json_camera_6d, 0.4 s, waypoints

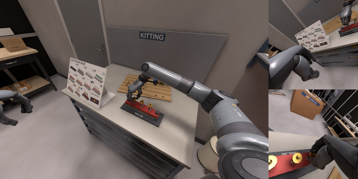R 4 61 660, 1 79 62, -95 20 -24, 17, tips 17 31 122, 25 64 124, 6 66 124, -13 40 63. L -404 91 340, 0 78 62, 0 62 -78, 32, tips 17 -22 124, 26 -71 124, 6 -71 124, -13 -40 67. Base. Head -17 38. Camera 1412, 0 -78 -62
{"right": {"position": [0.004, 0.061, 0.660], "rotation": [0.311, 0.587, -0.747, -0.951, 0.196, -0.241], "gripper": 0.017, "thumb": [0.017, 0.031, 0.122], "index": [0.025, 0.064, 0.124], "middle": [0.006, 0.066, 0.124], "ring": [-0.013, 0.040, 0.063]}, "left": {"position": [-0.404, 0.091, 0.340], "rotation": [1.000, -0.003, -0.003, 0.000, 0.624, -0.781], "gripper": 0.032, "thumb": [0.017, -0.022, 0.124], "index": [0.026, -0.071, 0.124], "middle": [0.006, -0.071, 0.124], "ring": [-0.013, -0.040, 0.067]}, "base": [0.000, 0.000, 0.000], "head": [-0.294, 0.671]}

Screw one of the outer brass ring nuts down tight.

{"right": {"position": [0.002, 0.060, 0.660], "rotation": [-0.488, 0.537, -0.688, -0.873, -0.301, 0.384], "gripper": 0.002, "thumb": [0.019, 0.050, 0.116], "index": [0.024, 0.054, 0.121], "middle": [0.006, 0.054, 0.120], "ring": [-0.013, 0.041, 0.058]}, "left": {"position": [-0.404, 0.091, 0.341], "rotation": [1.000, -0.003, -0.002, 0.000, 0.624, -0.781], "gripper": 0.032, "thumb": [0.017, -0.022, 0.124], "index": [0.026, -0.071, 0.124], "middle": [0.006, -0.071, 0.124], "ring": [-0.013, -0.040, 0.066]}, "base": [0.000, 0.000, 0.001], "head": [-0.295, 0.671]}
